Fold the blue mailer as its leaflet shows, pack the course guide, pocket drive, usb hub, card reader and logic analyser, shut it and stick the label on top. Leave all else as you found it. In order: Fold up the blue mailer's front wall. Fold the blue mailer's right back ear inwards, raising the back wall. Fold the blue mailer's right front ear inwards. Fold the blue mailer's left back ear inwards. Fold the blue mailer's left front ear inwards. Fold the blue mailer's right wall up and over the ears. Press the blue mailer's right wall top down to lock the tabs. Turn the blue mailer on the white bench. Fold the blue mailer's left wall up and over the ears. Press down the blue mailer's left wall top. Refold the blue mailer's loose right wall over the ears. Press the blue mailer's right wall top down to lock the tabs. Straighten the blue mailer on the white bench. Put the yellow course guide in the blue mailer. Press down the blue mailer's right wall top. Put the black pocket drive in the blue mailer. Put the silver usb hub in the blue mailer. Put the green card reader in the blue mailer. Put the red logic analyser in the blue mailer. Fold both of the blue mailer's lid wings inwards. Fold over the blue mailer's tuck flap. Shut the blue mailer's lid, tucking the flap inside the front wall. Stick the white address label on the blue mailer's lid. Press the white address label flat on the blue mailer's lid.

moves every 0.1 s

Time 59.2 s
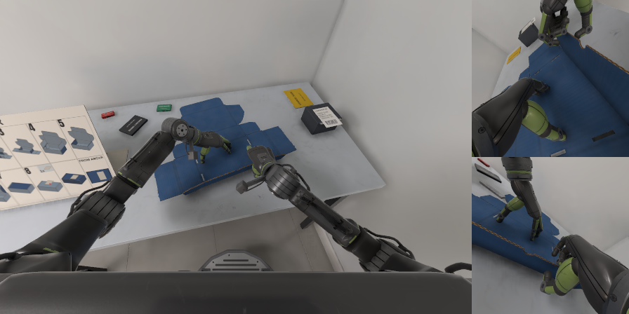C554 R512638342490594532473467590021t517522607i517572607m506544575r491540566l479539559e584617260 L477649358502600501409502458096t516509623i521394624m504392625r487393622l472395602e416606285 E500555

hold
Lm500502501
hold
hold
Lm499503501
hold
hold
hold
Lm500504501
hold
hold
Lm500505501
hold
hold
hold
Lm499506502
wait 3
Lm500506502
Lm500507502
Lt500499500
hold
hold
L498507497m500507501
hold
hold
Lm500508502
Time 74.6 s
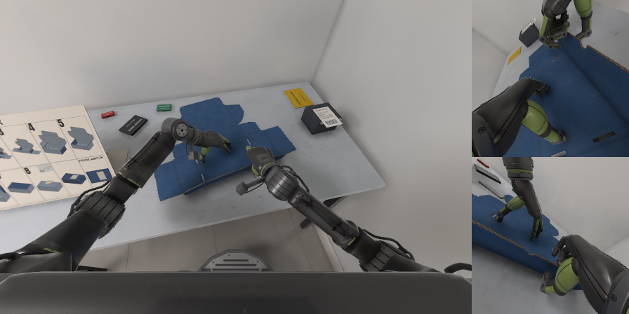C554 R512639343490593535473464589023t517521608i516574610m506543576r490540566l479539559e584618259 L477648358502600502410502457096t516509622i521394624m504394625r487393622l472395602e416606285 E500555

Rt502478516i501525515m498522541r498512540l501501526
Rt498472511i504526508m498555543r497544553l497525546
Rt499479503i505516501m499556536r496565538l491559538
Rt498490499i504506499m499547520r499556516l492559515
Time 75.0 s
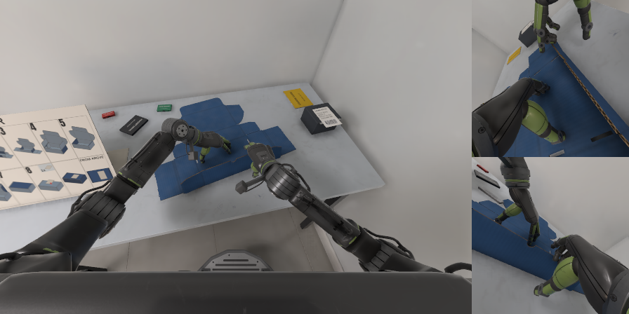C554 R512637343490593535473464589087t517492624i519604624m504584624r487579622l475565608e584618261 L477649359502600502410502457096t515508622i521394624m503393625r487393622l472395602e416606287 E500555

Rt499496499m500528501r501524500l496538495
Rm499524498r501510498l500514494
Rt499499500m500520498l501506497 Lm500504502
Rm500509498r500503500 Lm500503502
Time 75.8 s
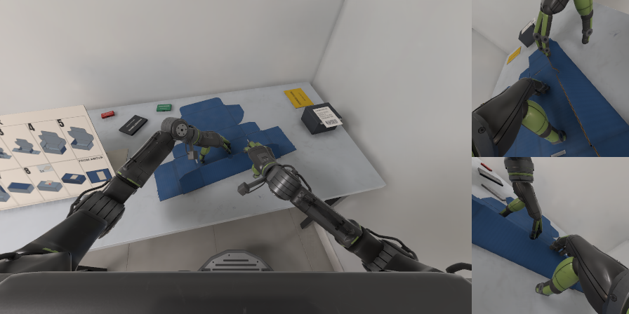C554 R512638342488593534470464588082t515501624i521595625m504600625r488595621l473597606e586617260 L477648357501600501410502457096t516508622i521394624m504396627r487393622l472395602e416606285 E500555

R497501490497494499500t500513500r500488500l500490503 L499488498t499504501m500501500
R498499491497494499500t500513500m500506500r500488500l500489502 L500487498m500497499
R498498493498495499500t500512500r500488500l500488500 L500489499
Rt500510500i500501500r500488500l500489500 Lm500497499
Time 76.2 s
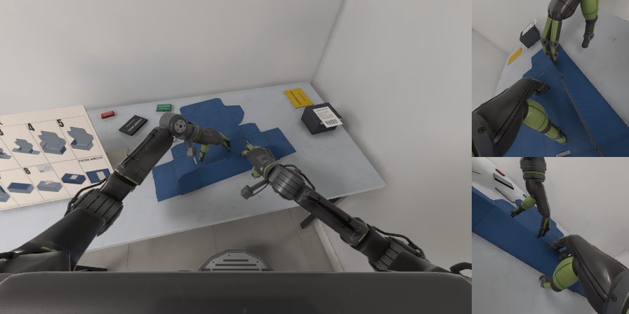C554 R511638339487594530462467587070t515517624i521597626m503606625r488579622l473582609e589615261 L477643357500600500410500457096t515512623i521394624m504395626r487393622l472395602e415605286 E500555

Rt500498500i500501500m501499500r500504501l499499500
R499499499t500501500i500497501m501497501r500522500l500519497 L500499499
hold
Ri500497500
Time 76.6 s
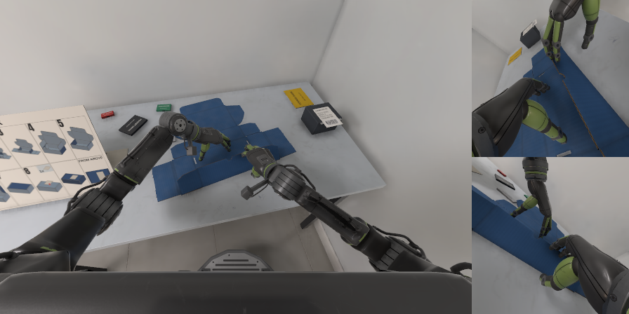C554 R511638339487594530462467586066t515520624i521595627m503606625r488593622l472594607e589615261 L477643357500600500410500457096t515512623i521394624m504393626r487393622l472395602e415604286 E500555

Rl500503499
hold
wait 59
R500496499t500499500
R500492498t500490501i500502500m501496500r500501500l500501499e504495506
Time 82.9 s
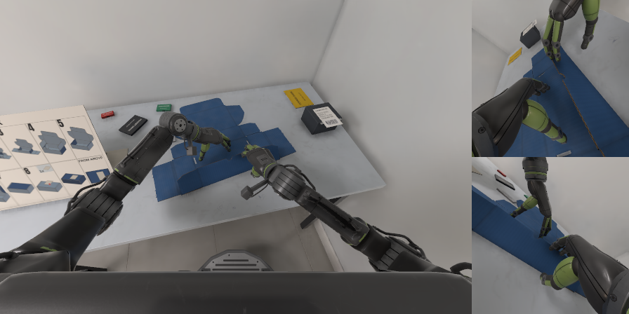C554 R511637338487594530462467587064t515521624i521594626m503605626r488596622l472597606e589615261 L477643357500600500409500457096t515512623i521394624m504393626r487393622l472395602e415604286 E500555

R501488498t500479501i500504500m501495500r500503500l500502499
R501488498t500476500i500505500r500503500l500503499
R500489498i500504499m500498500 L500499499
R500491498
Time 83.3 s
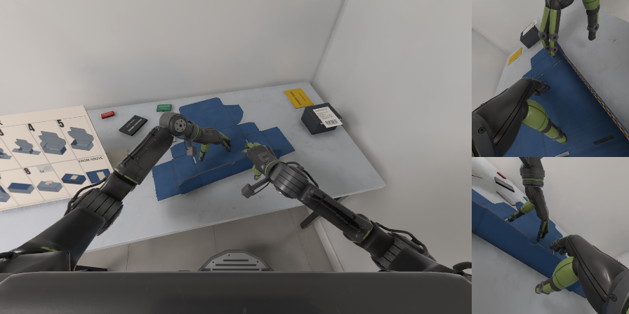C554 R511633338487595530462467587089t515496625i521599626m504600626r488599622l472599605e590613263 L477643357500600500409500457096t515512623i521394624m504393626r487393622l472395602e415604286 E500555

R500491498
R501491498
R501494498
Ri500499500
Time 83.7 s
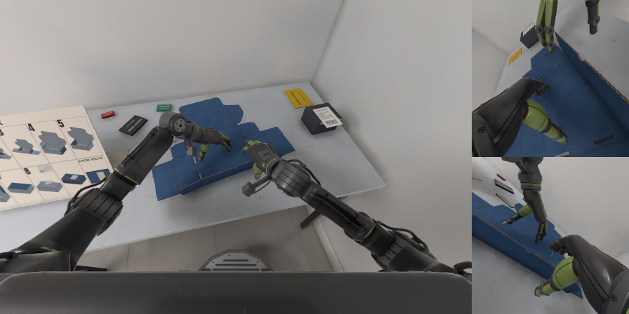C554 R511630337487595530462467587091t515494625i521600625m504600625r488600622l472599605e590613264 L477643357500600500409500457096t515512623i521394624m504393626r487393622l472395602e415604286 E500555

hold
hold
R497504502497500499500t500511500i500488500m500489500r500488500l500493503
R495508504495500498500i500487500
R494510505494500498500t500509499i500488500m500489500r500489500l500493503
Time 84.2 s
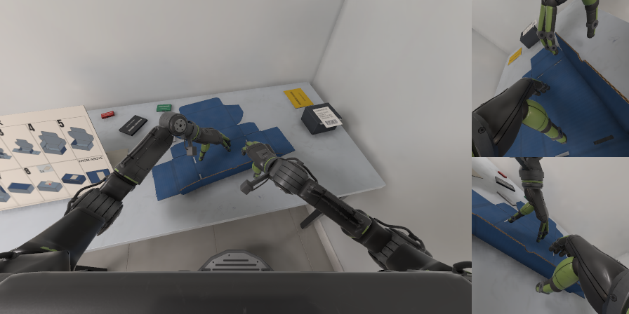C554 R510632338489596526462471588072t515503625i521589625m504591626r488590622l472594607e589613266 L477643357500600500409500457096t515512623i521394624m504393626r487393622l472395602e415604286 E500555

R494510505494500497500t500509499i500488500m500488500r500488500l501487502
R495510504494500497500t500511500i500488500m500488500r500488500l501485501
R496508503495500498500t500512500i500495500m500489500r500495500l500489500
R498504501497500499500t500503500i500497500m500494500r500496500l500497500
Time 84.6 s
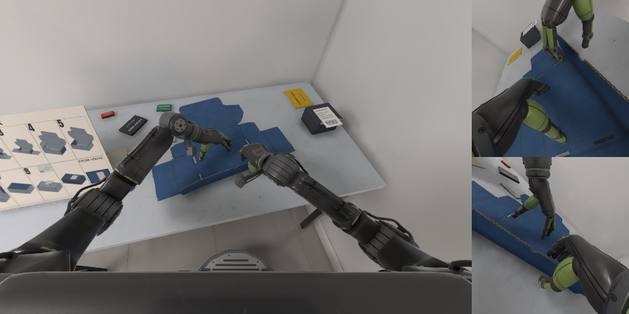C554 R508637340492598518461481590047t515515625i521576625m504577626r488577622l473578609e585613270 L477643357500600500409500457096t515512623i521394624m504393626r487393622l472395602e415604286 E500555

Rt500503500l500499500
R500499499t500501500
Rt500510499i500495499m500497499
Rt500503500i500498500m500498500r500493500l500494500
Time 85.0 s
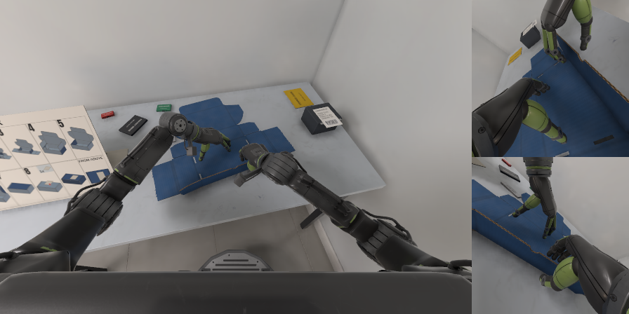C554 R508637340492598517461482590039t515519624i521574625m504574625r488575622l473577609e584613270 L477643357500600500409500457096t515512623i521394624m504393626r487393622l472395602e415604286 E500555

Rt500503500i500496500m500495500r500495500l500496500
Rt500503500i500497500m500495500r500495500l500496500
Ri500496500m500495500r500494500l500496500
Rt500504500i500496500m500495500l500496500
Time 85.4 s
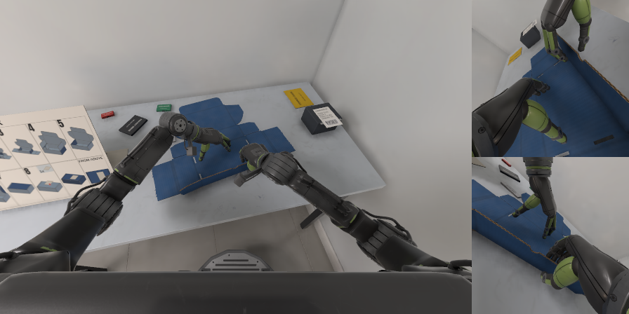C554 R508637340492598517461481590030t515524624i521569625m504568625r488568622l473571609e584613270 L477643357500600500410500457096t515512623i521394624m504393626r487393622l472395602e415604286 E500555

Rt500503500i500496500m500495500r500494500l500495500
Rt499504500i500496500m500495500r500494500l500495500
Rt499504500i500496500m500495500r500494500l500495500
Rt500504500i500496500m500495500r500494500l500495500
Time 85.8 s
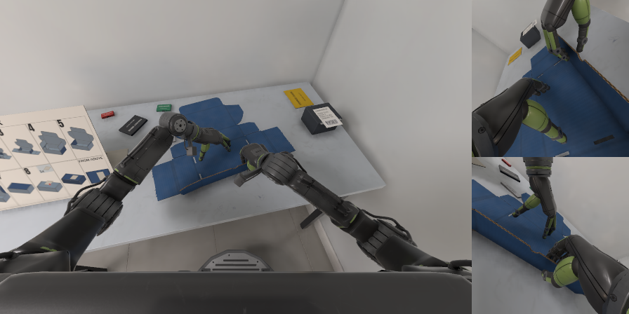C554 R508637340492598517461481590019t515528624i521564625m504561625r488560622l472565609e584613270 L477643357500600500409500457096t515512623i521394624m504393626r487393622l472395602e415604286 E500555

Rt500504500i500496500m500495500r500494500l500495500
Rt500504500i500496500m500495500r500494500l500494500
Rt500504500i500496500m500495500r500494500l500494500
Rt500504500i500495500m500495500l500494500
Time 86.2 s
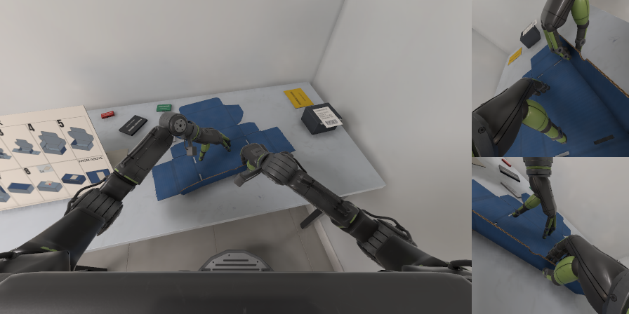C554 R508637340492598517461481590009t515533624i521559625m504555626r488553622l472558609e584613270 L477643357500600500409500457096t515512623i521394624m504393626r487393622l472395602e415604286 E500555

Rt500504500i500495500m500495500l500495500
Rt500504500i500495500
Rt499500500i500495500
Rt501507498i500497499m500497499r500498499l500497500
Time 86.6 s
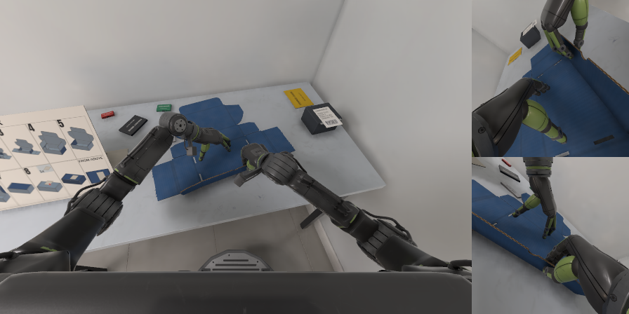C554 R508637340492598517461481590002t515536625i521553626m504552626r488551622l472553609e584613270 L477643357500600500409500457096t515512623i521394624m504393626r487393622l472395602e415604286 E500555

Rt502518493i499493496m500495497r500497498
Rt503527488i499489494m500492495r501496498
Rt503527488r501496498
Ri500489495m501491495l501499500
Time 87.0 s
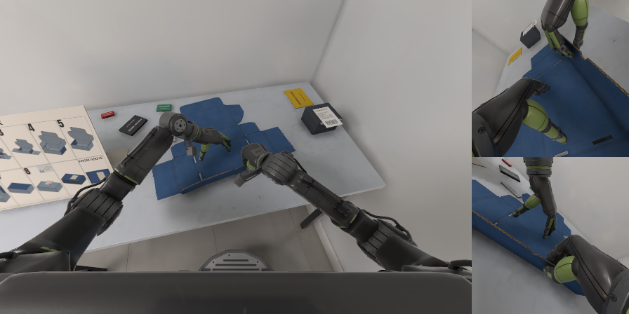C554 R508637340492598517460481590000t515538624i520551624m503551625r488551622l472550610e584613270 L477643357500600500409500457096t515512623i521394624m504393626r487393622l472395602e415604286 E500555

hold
hold
R500499498500501500500
R501500496500502500500 L501498498500501500500
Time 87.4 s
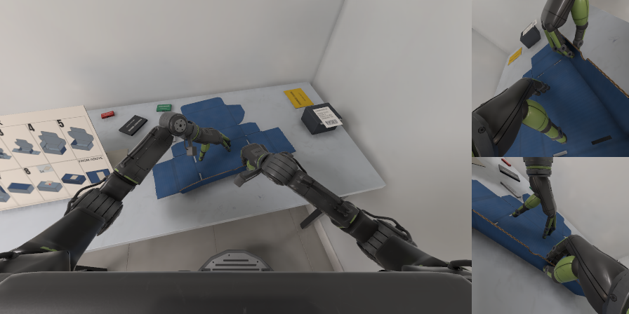C554 R508637340493598517461481590000t516538624i522551624m505551625r488550621l473550610e584613270 L477643357500600500409500458096t515512623i521394624m504393626r487393622l472395602e415604286 E500555

R501499492500503500500 L503498496500503500500
R501498490500504500500 L504499494500504500500
R501498487500505500500 L505499491500504500500
R503499484499506500500 L506499489500505500500
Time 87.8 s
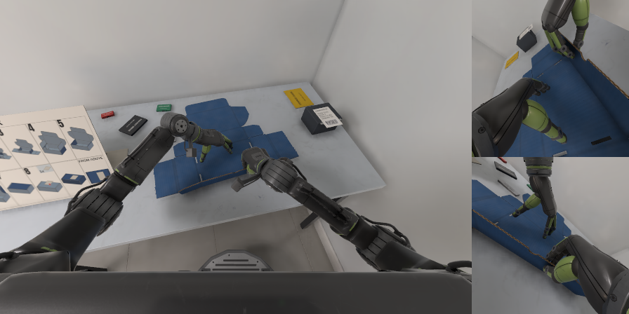C554 R509637335494598517467482592000t516538624i522551624m505551625r488550621l473550610e584615267 L479643354500600500407500463096t515512623i521394624m504393626r487393622l472395602e415605286 E500555

R503499482500507500500 L507499489501507500500
R503499481500507500500 L508499488500508500500
R503499480500508500500 L509499487500508500500
R503498480500509500500 L509499487500508500500
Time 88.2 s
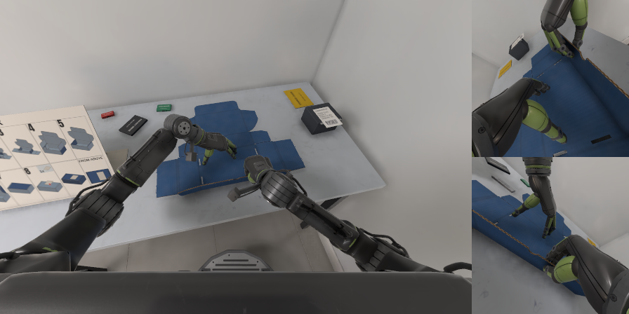C554 R510637328495598518477481596000t516538624i522551624m505551625r488550621l473550610e582618261 L482643349500600500404500474096t515512623i521394624m504393626r487393622l472395602e415605286 E500555

R503499479500509500500 L510499487500508500500
R503499479500508500500e495506488 L510499487500508500500
R502499480499508500500 L509500487500508500500
R502499481499508500500 L508500488500508500500
